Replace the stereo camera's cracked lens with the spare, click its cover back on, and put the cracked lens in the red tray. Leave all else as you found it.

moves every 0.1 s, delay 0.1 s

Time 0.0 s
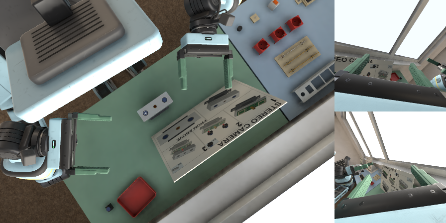C586 R466642241600507494494508401110e401709216 L524650275505507400404473493110e558697375

hold
B499498500
B496494500
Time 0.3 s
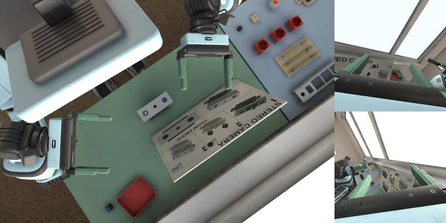C586 R466642241600507494494508401110e401709216 L525650275505507400404473493110e558697375

B491489500
B487483500
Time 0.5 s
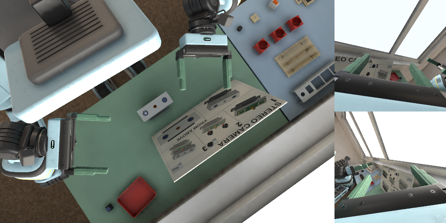C586 R464642240600507494494508401110e400709216 L523650275505507400404473493110e556697375

B483478501
B480474501
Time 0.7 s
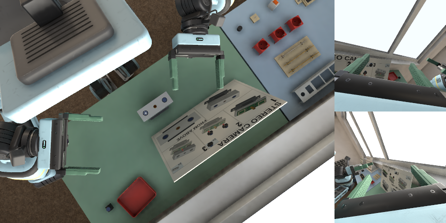C586 R459642241600507494494508401110e395709216 L518650275505507400404473493110e552697375

B478470501
B476467501
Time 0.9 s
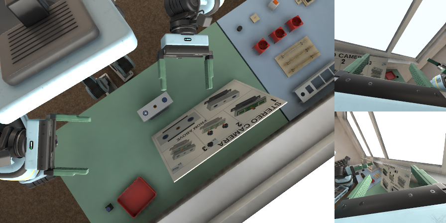C586 R451642240600507495494508400110e388709215 L510650275505507400404473493110e545697375

B474466501
B474465500
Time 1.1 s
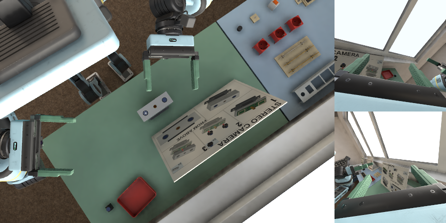C586 R442642240600507495494508400110e379709215 L501650274505507400404473493110e536697374

B473465500
B474466501
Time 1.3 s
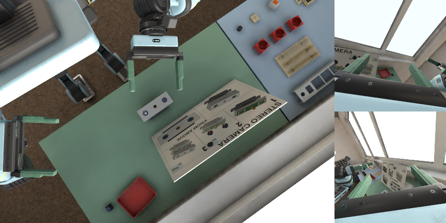C586 R432642239600507495494508400110e370709214 L491650274505507400404473493110e526697374

B476468501
B478470501
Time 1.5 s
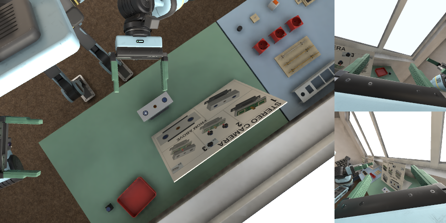C586 R423642239600507495494508400110e360709214 L481650274506507400404473493110e516697374

B480474501
B483478501
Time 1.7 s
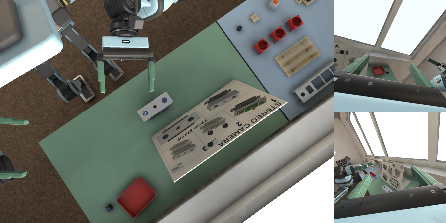C586 R415642239600507495495508400110e352709213 L473650273506507400404473493110e508697373

B487483500
B492488500
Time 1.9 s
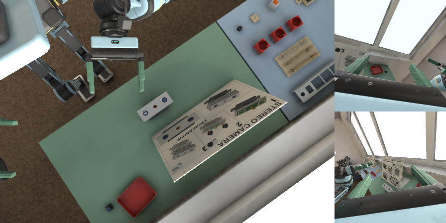C586 R409641239600507495495508400110e346709213 L467650273506507400404473492110e501697373

B496494500
hold
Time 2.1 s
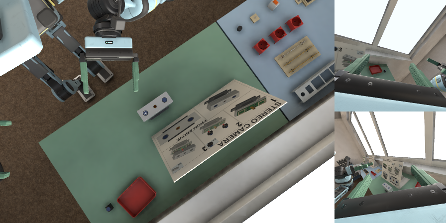C586 R406641238600507495495508400110e342709213 L465650273506507400404473492110e498697373

hold
hold
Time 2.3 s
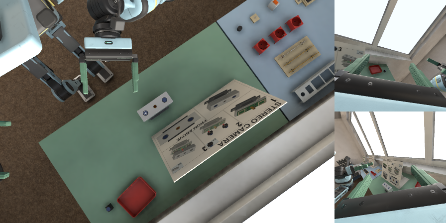C586 R407642238600507495495508400110e342709213 L465650273506507400404473492110e497697373

hold
hold
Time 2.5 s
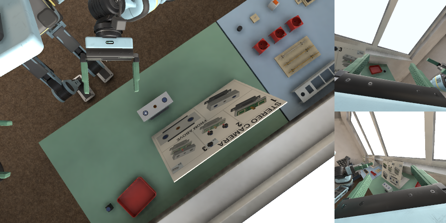C586 R407642238600507495495508400110e342709213 L465650273506507400404473493110e498697373

R506506502499499502500
R513513505499497504466
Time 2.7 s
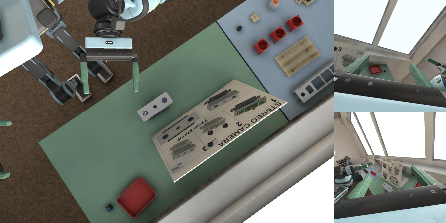C586 R407642238600507495495508400110e342709213 L465650273506507400404473493110e497697373

R523522508498494506500
R531531511497492508500
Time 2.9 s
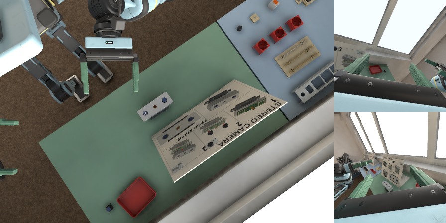C586 R411645240599511498498507400097e342710214 L465650273506507400404473492110e497697373

R536536513496492510500
R537537514496492510500
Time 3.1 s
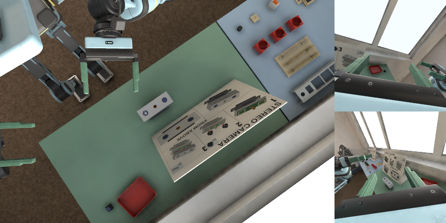C586 R418653242598518504504504400076e344713216 L465650273506507400404473492110e497697373

R536537514496491510500
R535537514496491510500
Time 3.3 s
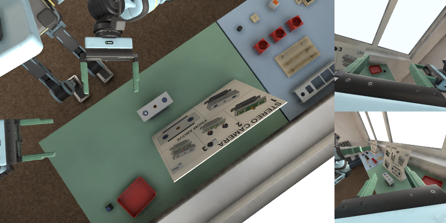C586 R427661245596526510510501400076e346715218 L465650273506507400404473492110e497697373

R534537514496491510500
R535538514495491511500e516505511
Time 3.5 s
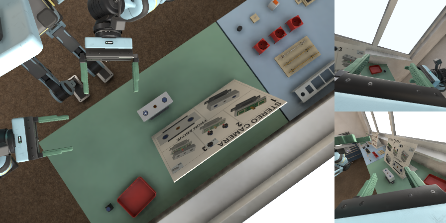C586 R435669248593534515517499401076e349717219 L465650273506507400404473492110e497697373

R535538514496491511500
R536538514496491510500
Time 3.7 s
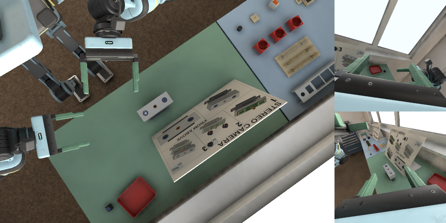C586 R443678251588542521524498403076e352718222 L465650273506507400404473492110e497697373

R535537513496491510500
R534537513496492510500
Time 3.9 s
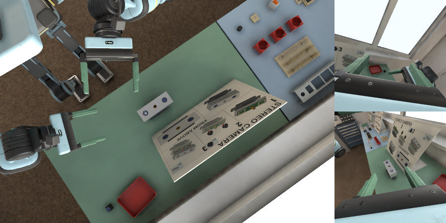C586 R451686254583549525531497405076e356718224 L465650273506507400404473492110e497697373

R534537513496492510500
R534537513496491510500
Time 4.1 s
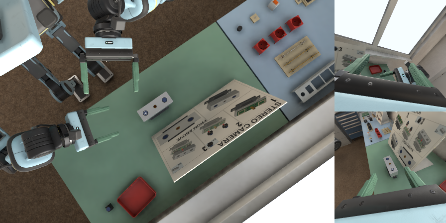C586 R458695257577557529537497407076e361717226 L465650273506507400404473492110e497697373

R534537514496491510500
R533535515496492510500
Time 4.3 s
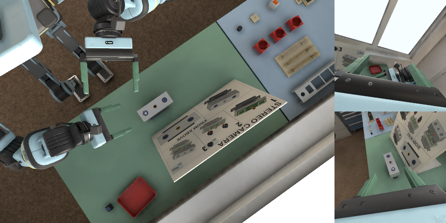C586 R466703260570563533544498410076e366716229 L465650273506507400404473492110e497697373

R531533514496492509500
R527530511496493508500
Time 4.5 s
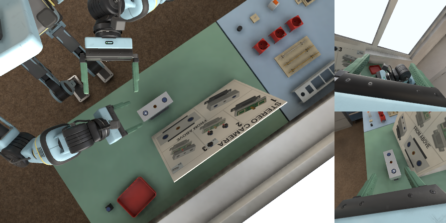C586 R473711264563570535550499413076e372713233 L465650273506507400404473492110e497697373

R519522508497495506500
R511512505498497504500
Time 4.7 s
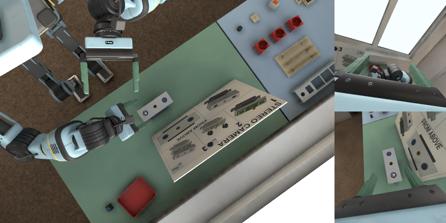C586 R479718266556574536555499416076e377711237 L465650273506507400404473492110e497697373

R505506502
R501501500
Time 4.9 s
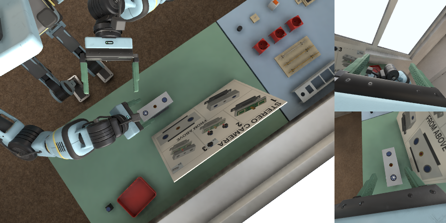C586 R481720267554576537556500417076e380709239 L465650273506507400404473492110e497697373

hold
hold
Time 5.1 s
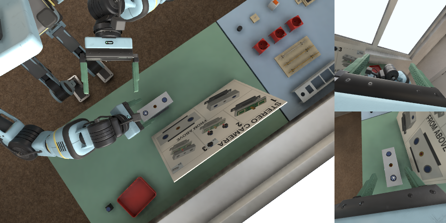C586 R481720267554576536556500417076e380709239 L465650273506507400404473493110e497697373

R505505501
R510512503
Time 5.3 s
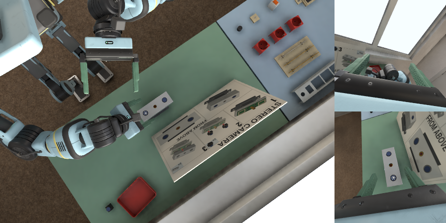C586 R481720267554576536556500417076e380709239 L465650273506507400404473493110e497697373

R514517507
R516520509
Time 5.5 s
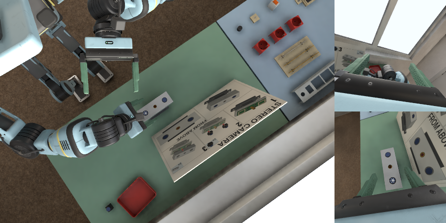C586 R484724268554576537556500417076e381709241 L465650273506507400404473492110e497697373

R514519509e507506515
R510515507
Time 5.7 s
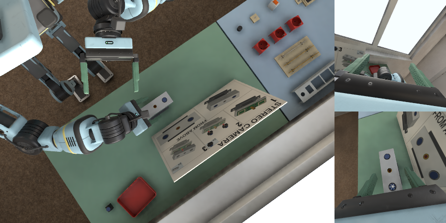C586 R487728270554576536556500417076e383709244 L465650273506507400404473492110e497697373

R506509505
R504505503
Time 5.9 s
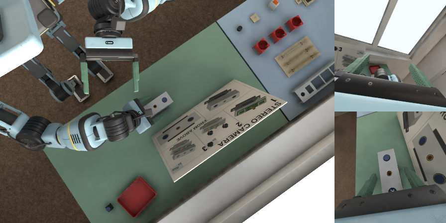C586 R489731271554576536556500417076e385710246 L465650273506507400404473492110e497697373

R502503501
hold
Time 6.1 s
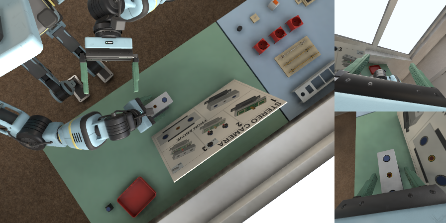C586 R490732272554576536556500417076e385710247 L465650273506507400404473493110e497697373

hold
R500500500500500500460
R500500500500500500460
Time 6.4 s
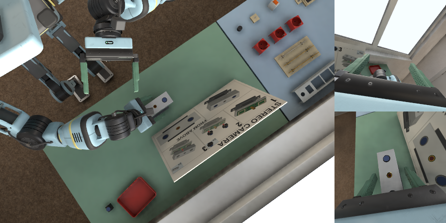C586 R490732272554576536556500417076e386710247 L465650273506507400404473493110e497697373

R500500500500500500460
R500500500500500500460
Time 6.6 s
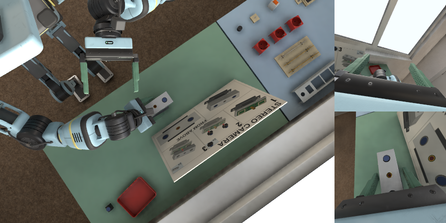C586 R490732272554576536556500417059e386710248 L465650273506507400404473493110e497697373

R500500499500501499460
R500500499500501499490
